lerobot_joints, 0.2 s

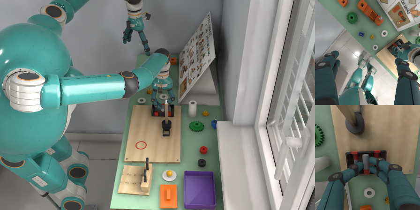R joints 98 2 -77 47 76 -89 -107, 492 105 49, -2 -16 -99, -99 12 0, 10, tips 0 -17 145, 12 10 146, -12 10 146. L joints 86 86 -52 124 -78 95 8, 397 270 261, 0 0 -100, 60 -80 0, 126, tips 0 75 145, 12 -74 147, -12 -74 147. Torso joints 437. Base. Camera 414 -1147 1114, 3 76 -65, 100 -7 -3
{"right_j1.pos": 97.5, "right_j2.pos": 1.6, "right_j3.pos": -76.6, "right_j4.pos": 47.1, "right_j5.pos": 75.5, "right_j6.pos": -88.7, "right_j7.pos": -106.7, "right_grip.pos": 8, "right_thumb_x.pos": 0.0, "right_thumb_y.pos": -16.8, "right_thumb_z.pos": 145.1, "right_index_x.pos": 11.5, "right_index_y.pos": 10.0, "right_index_z.pos": 146.5, "right_middle_x.pos": -11.5, "right_middle_y.pos": 10.0, "right_middle_z.pos": 146.4, "left_j1.pos": 85.8, "left_j2.pos": 85.6, "left_j3.pos": -51.7, "left_j4.pos": 124.1, "left_j5.pos": -78.4, "left_j6.pos": 94.9, "left_j7.pos": 7.6, "left_grip.pos": 100, "left_thumb_x.pos": 0.0, "left_thumb_y.pos": 75.1, "left_thumb_z.pos": 145.4, "left_index_x.pos": 11.5, "left_index_y.pos": -74.0, "left_index_z.pos": 146.6, "left_middle_x.pos": -11.5, "left_middle_y.pos": -74.0, "left_middle_z.pos": 146.5, "t1.pos": 437.4, "forward.pos": 0.0, "left.pos": 0.0, "turn_left.pos": 0.0}

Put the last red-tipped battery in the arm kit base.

{"right_j1.pos": 96.6, "right_j2.pos": 3.7, "right_j3.pos": -76.8, "right_j4.pos": 50.6, "right_j5.pos": 75.9, "right_j6.pos": -86.5, "right_j7.pos": -105.6, "right_grip.pos": 0, "right_thumb_x.pos": 0.0, "right_thumb_y.pos": -9.2, "right_thumb_z.pos": 142.0, "right_index_x.pos": 11.5, "right_index_y.pos": 4.0, "right_index_z.pos": 144.3, "right_middle_x.pos": -11.5, "right_middle_y.pos": 4.0, "right_middle_z.pos": 144.3, "left_j1.pos": 85.8, "left_j2.pos": 85.6, "left_j3.pos": -51.7, "left_j4.pos": 124.0, "left_j5.pos": -78.4, "left_j6.pos": 94.9, "left_j7.pos": 7.6, "left_grip.pos": 100, "left_thumb_x.pos": 0.0, "left_thumb_y.pos": 75.2, "left_thumb_z.pos": 145.4, "left_index_x.pos": 11.5, "left_index_y.pos": -74.1, "left_index_z.pos": 146.5, "left_middle_x.pos": -11.5, "left_middle_y.pos": -74.1, "left_middle_z.pos": 146.5, "t1.pos": 437.4, "forward.pos": 0.2, "left.pos": 0.1, "turn_left.pos": 0.0}
